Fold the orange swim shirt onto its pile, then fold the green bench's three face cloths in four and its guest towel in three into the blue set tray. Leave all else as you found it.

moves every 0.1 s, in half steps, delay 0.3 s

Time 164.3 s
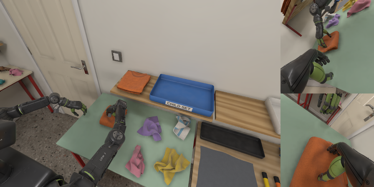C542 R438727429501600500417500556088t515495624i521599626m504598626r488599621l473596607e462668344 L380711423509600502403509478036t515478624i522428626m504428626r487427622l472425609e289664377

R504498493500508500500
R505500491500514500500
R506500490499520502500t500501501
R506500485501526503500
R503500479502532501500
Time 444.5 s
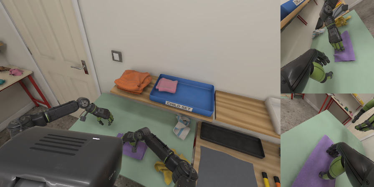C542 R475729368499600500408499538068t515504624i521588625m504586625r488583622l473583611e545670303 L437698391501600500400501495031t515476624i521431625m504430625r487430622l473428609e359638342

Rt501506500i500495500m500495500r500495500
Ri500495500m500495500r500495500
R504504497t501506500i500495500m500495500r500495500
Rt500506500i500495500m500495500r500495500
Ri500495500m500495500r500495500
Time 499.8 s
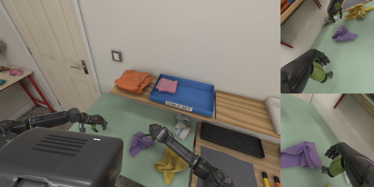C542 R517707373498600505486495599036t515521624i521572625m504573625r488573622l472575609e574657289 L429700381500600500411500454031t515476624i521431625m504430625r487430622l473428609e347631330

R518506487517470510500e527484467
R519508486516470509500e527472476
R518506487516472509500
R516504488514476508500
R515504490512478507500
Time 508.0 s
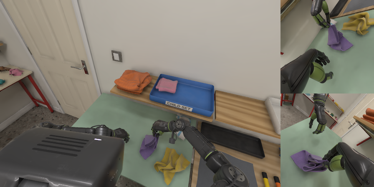C542 R520699372484598508413482545000t516537625i523550625m505549626r488547621l472549610e578645291 L469707361499600503419501441026t515473624i521433625m504432625r487433622l472430609e373655347

L534490485526522507500t500495499i500503500m500501500
L535488483526524507500t501491498i500505499m500502499
L535488483525524509500t501489497i500506498m500503499
L532490484525524509500t499505501i500497500m500500501
L532490484526524507500m500499501
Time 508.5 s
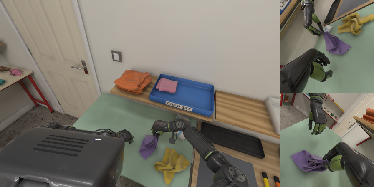C542 R520699372484598508413482545000t516537625i523550625m505549626r488547621l472549610e578645291 L476705358495597523410506456019t515469624i521436625m504434625r487434622l472432609e382659350

L532488484526522507500
L534488485526522507500t500503501i500499501e540502515
L534490485526524507500e540498515
L532492484526524507500
L531490485526524507500
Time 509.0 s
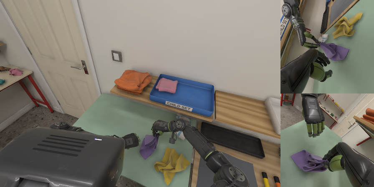C542 R520699372484598508413482545000t516537625i523550625m505549626r488547621l472549610e578645291 L486702355496588548402507480022t515472624i521434625m504435625r487434622l472432609e392661353

L531490485526524507500
L531492485526522507500
L532496488527522506500
L534500492527522501500
L538502494528522495500
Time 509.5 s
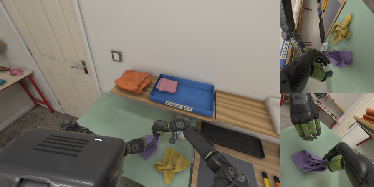C542 R520699372484598508413482545000t516537625i523550625m505549626r488547621l472549610e578645291 L495700352503575566400503502022t515472625i521435626m504435625r487434622l472432609e402662355

L539506496527522492500
L537506495526522494500
L536504497526522494500e515500502
L538504498526522494500
L536506506524518495500
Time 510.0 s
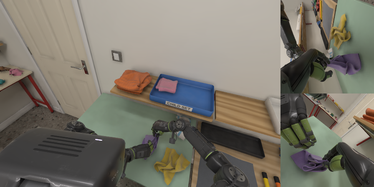C542 R520699372484598508413482545000t516537625i523550625m505549626r488547621l472549610e578645291 L506700351521553582403501524022t515472625i521435626m504435625r487434622l472432609e407664355

L532508513515512497500
L524508518508508498500
L519504520
L509502512
hold
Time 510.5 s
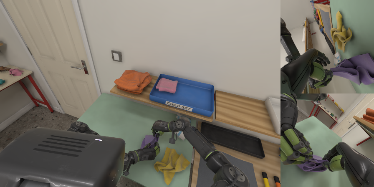C542 R521699372484598508413482545000t516537625i523550625m505549626r488547621l472549610e578645291 L516702354535537586407500538022t515472625i521435626m504435625r487434622l472432609e411664355

hold
hold
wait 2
L502498501
L506498506
L507498508
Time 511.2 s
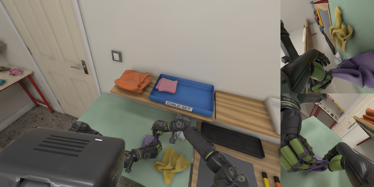C542 R520699372484598508413482545000t516537625i523550625m505549626r488547621l472549610e578645291 L518702356535537586408500538022t515472625i521435626m504435625r487434622l472432609e412664355

L507498508
L505498507500498500500
L505498507
L506498506
L509498505
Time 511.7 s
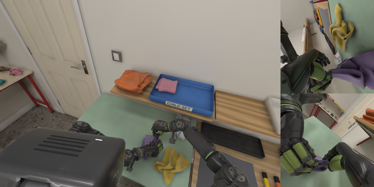C542 R521699372484598508413482545000t516537625i523550625m505549626r488547621l472549610e578645291 L520702358535537586407500538022t515472625i521435626m504435625r487434622l472432609e413664355

L509498505
L509498505
L507498504
L506498506
L505498507e507492504
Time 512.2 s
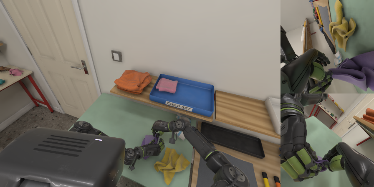C542 R520699372484598508413482545000t516537625i523550625m505549626r488547621l472549610e578645291 L522703359535537586407500537022t515472625i521435626m504435625r487434622l472432609e415664355

Le504490505
L500498500
hold
hold
L496496500t500494500i500505500m500505500r500505500l500504500
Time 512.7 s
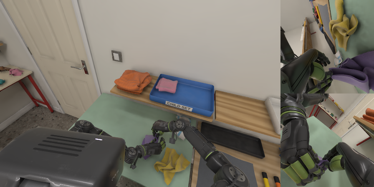C542 R521699372484598508413482545000t516537625i523550625m505549626r488547621l472549610e578645291 L524703361535537586407500537022t515472625i521435626m504435625r487434622l472432609e417662356

Li500506500r500506500l500505500
L493498501t500494500i500506500m500505500r500506500l500505500
L490498501498502499500t500495500i500506500m500505500r500506500l500505500
L490498501t500495500i500506500m500505500r500506500l500505500
Lt500495500i500506500m500505500r500506500l500505500
Lt500495500i500507500m500505500r500506500l500505500
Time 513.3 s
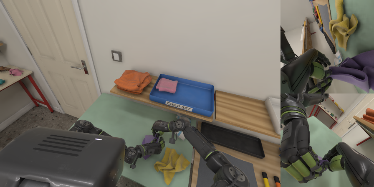C542 R521699372484598508413482545000t516537625i523550625m505549626r488547621l472549610e578645291 L523703361535538586407500538010t515466625i521441626m504440625r487440622l472437609e415662356

L498498499t500494500i500507499m500505500r500506500l500505500
Lt500492499i500507498m500505500r500501499l500505500
Lt500493499i499505499m500506500l500505500
Lt501492497i499506498m500501499r500502499l501505500
Lt502486496i499510497m500502499r500501500
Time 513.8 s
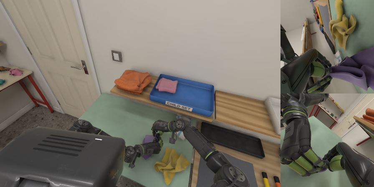C542 R520699372484598508413482545000t516537625i523550625m505549626r488547621l472549610e578645291 L522703361536538585408500538000t514462626i522447626m504449626r487449622l472446609e414662356

Lt502483494i499511496m500502498
Lt502484495m500502499r501502499l500501500
hold
hold
hold
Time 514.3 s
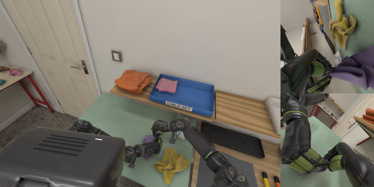C542 R521699372484598508413482545000t516537625i523550625m505549626r488547621l472549610e578645291 L522703362535538585408500538000t513458625i522449626m504452625r488449621l473451609e414662356

Rt501522492i497489495m500493496
Rt501519493i497490496
Rt501517494i497491496m500494497
Rt501516495i498492497m500495498
Rt501515496
Rt501514496
Ri498492497
R496496500m501496498
hold
Rt501513496 Lt503486495
hold
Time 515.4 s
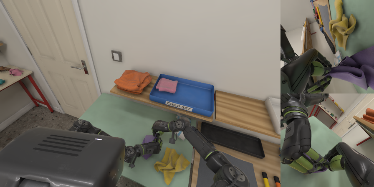C542 R520699372484598508413482545000t515536626i521550626m503548626r488547621l472549610e578645291 L522703362535538585408500538000t513458625i522449626m504452625r488450621l472451609e414662356

Ri500493497 Lt503485495
R498498499 Li498511496
Lt503484495m500502499
L497498496
L497500494t504484494i498511496m500503499
L494504490
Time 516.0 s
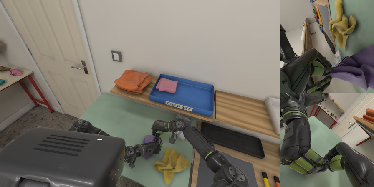C542 R520699372484598508413482545000t515537626i522551626m503549627r488547621l472549610e578645291 L522703362535538585408500538000t513457625i522449626m504451625r488450621l472451609e414662356

L492506486t504484494m501504498
L493506484503498499500t504483494
L493506484i498511496
L494504485t504482493i498512495
L495502488
